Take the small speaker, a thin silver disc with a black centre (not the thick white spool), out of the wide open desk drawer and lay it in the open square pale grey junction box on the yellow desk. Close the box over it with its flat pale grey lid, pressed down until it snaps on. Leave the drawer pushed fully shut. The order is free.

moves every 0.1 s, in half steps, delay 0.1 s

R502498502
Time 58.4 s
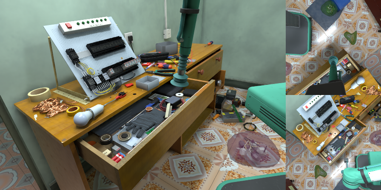C527 R515530320486599507407489464040e612423344

R496504510498504504500
R489516522496512508500
R481528535494520510500
R474536545495524514500
R470540551493528518500
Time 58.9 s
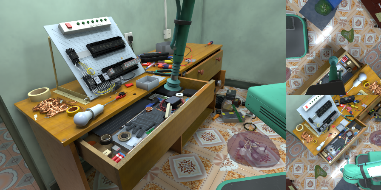C527 R511535326481598506405482475040e613424345

R470542551491528518500
R468544553491528518500
R468544553491530516500
R468544553489530515500
R466548556489530515500
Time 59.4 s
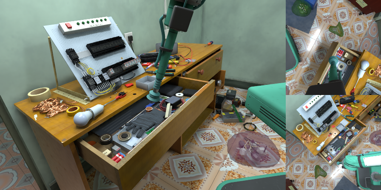C527 R502548340467594504406467504040e610426347

R466548558489530513500
R466548556488530511500
R464550558488530509500
R462552558488530507500
R465554560488530505500
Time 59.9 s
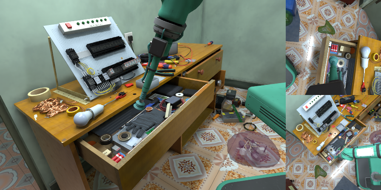C527 R492562356460592503415462535040e599431351

R465552560488530505500
R464554558490532502500
R462554558490532498500
R462554558490530496500
R464552558492530496500
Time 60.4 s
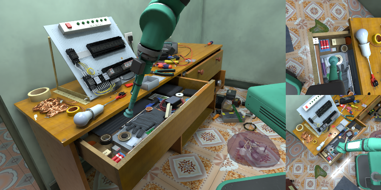C527 R481578372462592505429468563040e582441357

R470544549494526496500
R478534537496520496500
R487520523498514498500
hold
hold
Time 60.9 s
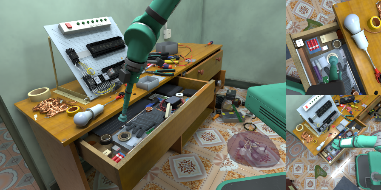C527 R474588382467594507442474577040e569450363

R502498500
R502500500500500500460
R500506502500500496500
R500516504497500488500
R498528508495500480500
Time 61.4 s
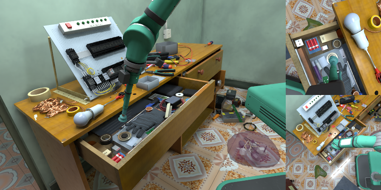C527 R474590382469595507441476577040e568451363

R494538510495500476500
R496548510495498472500
R496552510495500470500
R496552510495500476500
R498554508495500484500
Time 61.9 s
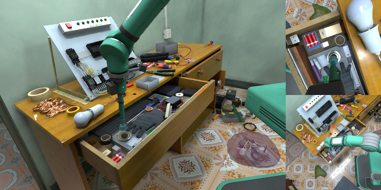C527 R472602385494600501437495578000e554465367

R500546504498500492500
R502534500500500498500
R502516500
Re502514498
R502506500
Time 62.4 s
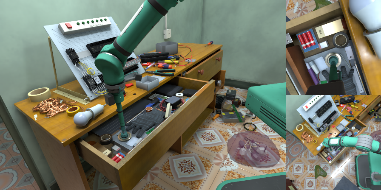C527 R472611386500600500437500578000e547476369

hold
hold
R502488500
R502460500
R502432504502502508500
R506422510505506516500
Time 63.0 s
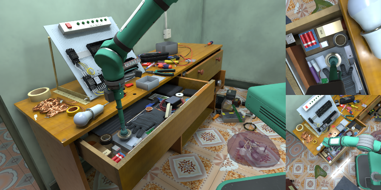C527 R472606386498600500437499578000e549474368

R511420512505508520500
R513424513505508524500
R513430515505510526500
R513426521503512526500
R515420533503516526500
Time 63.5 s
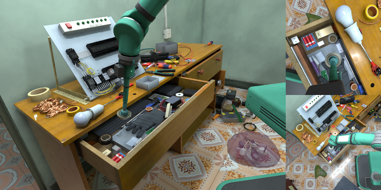C527 R475585389476597506446481582000e566454366

R522436555499522514500
R527462575490526498500
R526482585487528487500
R524492583487528481500
R524496583489528478500
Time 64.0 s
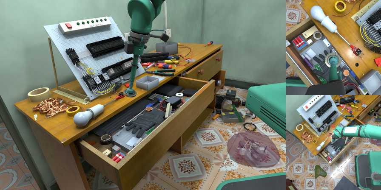C527 R482572407474596507467485593000e577445371

R524496583489528478500
R524496583491528478500
R524496581493528478500
R521498569495524482500
R516498553497518486500
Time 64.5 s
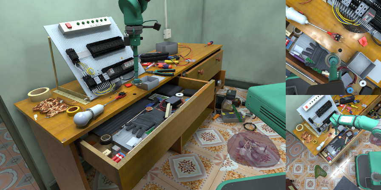C527 R489571430496600501492499600000e569454384

R509498530498510492500
Re496492506
Re500484500
Re500488498
hold
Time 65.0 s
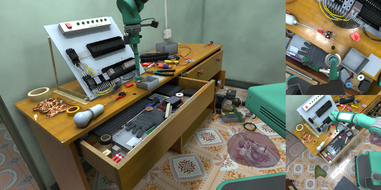C527 R490571435500600500499500600000e566458389

hold
R511500526
R522504553
R533508575500500502500
R538512582
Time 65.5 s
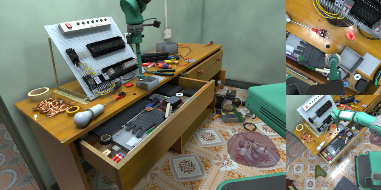C527 R494572442500600500498500600000e567458392

R531528569
R520546547
R511556524
R502552508
R500542500
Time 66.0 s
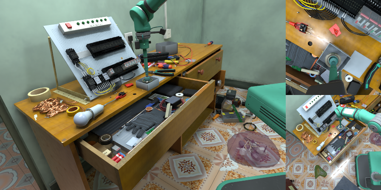C527 R500583456500600500498500600000e568465401

R500526500
R502514500
hold
hold
R502506500500500500530
R502502500
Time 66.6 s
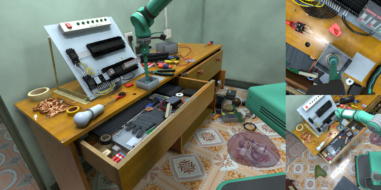C527 R499587456500600500498500600000e566468402

R502500500
R502492500
R502472500
R502452500
R504434506
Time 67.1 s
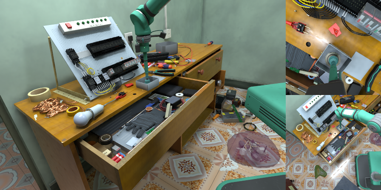C527 R499584456500600500498500600040e567466401

R509424516
R522444539
R535474563
R541496574
R539502572
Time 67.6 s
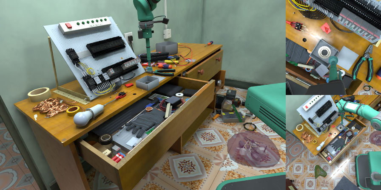C527 R505571467499600500498500600040e572462404

R530504557
R522500539
R511498520
hold
hold
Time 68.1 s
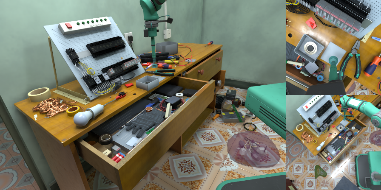C527 R511572478500600500498500600040e574467411

R502498498
R502502498
R500522498
R500548500
R500566500
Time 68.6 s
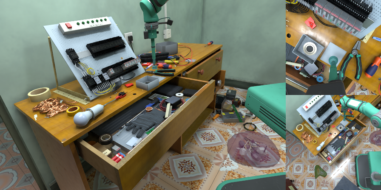C527 R510576478500600500498500600040e573468411

R500568498
R500554498
R502536498
R502514500
hold
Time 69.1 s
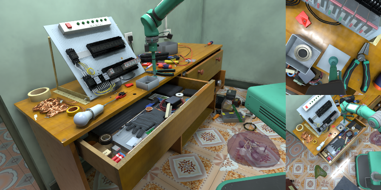C527 R510591478500600500498500600040e571475414

hold
hold
R502500498500500500460
hold
R502498498
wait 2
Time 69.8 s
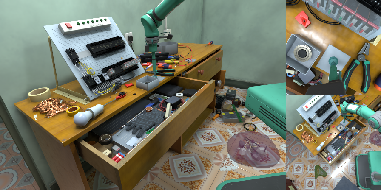C527 R510591478500600500498500600000e571475414

hold
R500498502
R500494502
R500484502
R500468502
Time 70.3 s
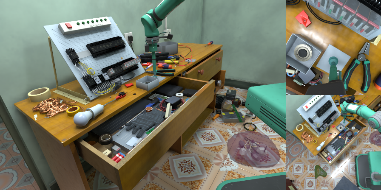C527 R510591478500600500498500600000e571475414

R500452502500504500500
R502444500500510500500
R502452500498516498500
R500468500498522498500
R500484500500522500500
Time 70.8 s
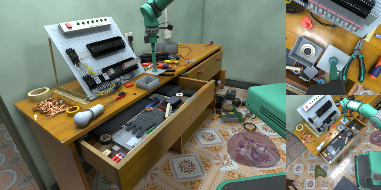C527 R511579478500600500505500600000e573470412

R500490500500518500500
R500494502500530500500
R500498502500556500500
R500498500500574500500
R500498500500578500500
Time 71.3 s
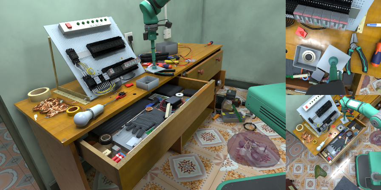C527 R510576478500600500537499593000e573469412

R502500502500580500500
R502500502498580500500
R500500502500580502500
R500500502500580500500
R500498500500580500500
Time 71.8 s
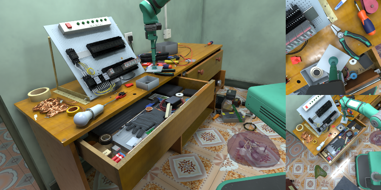C527 R510576478500600500591500541000e573470412

R500500500500566500500
R500498500500536500500
hold
hold
R489502478
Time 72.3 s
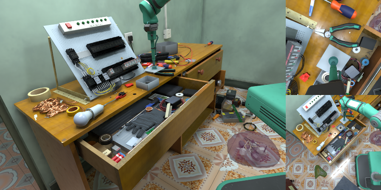C527 R510576478501600500600499495000e573470412

R476502453
R465502431
R459504422
R463512430
R472518449
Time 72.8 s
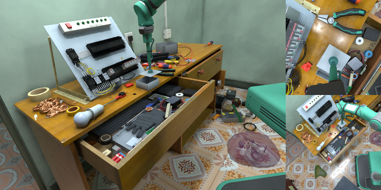C527 R503577464501600500600499495000e570466404

R485522473
R496520492
R502518502
R502520502
R502528502
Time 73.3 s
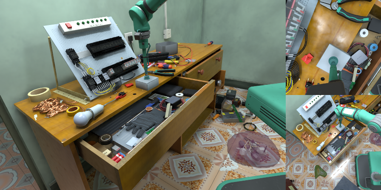C527 R499581457500600500600500495000e568467401

R502534500
R504534500
hold
Re494502504
R504532500
